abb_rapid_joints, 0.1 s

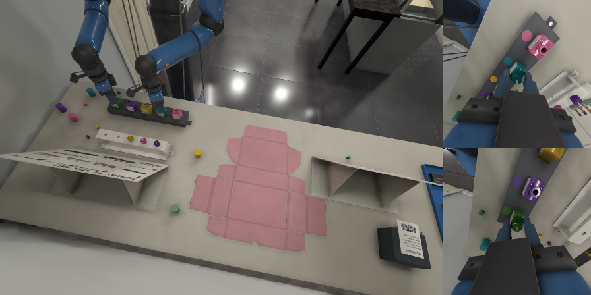R joints -17 -18 111 0 -93 -107, 311 -144 89, 0 0 -100, 83 56 0, 31. L joints -32 -13 107 0 -94 150, 310 71 88, 0 0 -100, 89 46 0, 31. Torso joints 845. Base. Camera 813 396 827, -44 -3 -90, -18 98 6
T_ROB_R: MoveAbsJ [-17.0,-18.0,111.0,0.2,-93.1,-107.2], vmax, fine, tool0;
T_ROB_R: g_MoveTo 30.5;
T_ROB_L: MoveAbsJ [-32.2,-13.2,107.0,0.0,-94.0,149.8], vmax, fine, tool0;
T_ROB_L: g_MoveTo 31.5;
Set_torso [845.0];
Set_base [0.0,0.0,0.0];

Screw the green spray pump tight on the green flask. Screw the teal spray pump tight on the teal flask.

T_ROB_R: MoveAbsJ [-17.0,-18.0,110.9,0.1,-93.1,-122.6], vmax, fine, tool0;
T_ROB_R: g_MoveTo 11.5;
T_ROB_L: MoveAbsJ [-32.1,-13.2,107.0,0.1,-94.0,164.7], vmax, fine, tool0;
T_ROB_L: g_MoveTo 12.5;
Set_base [0.1,-0.2,0.0];
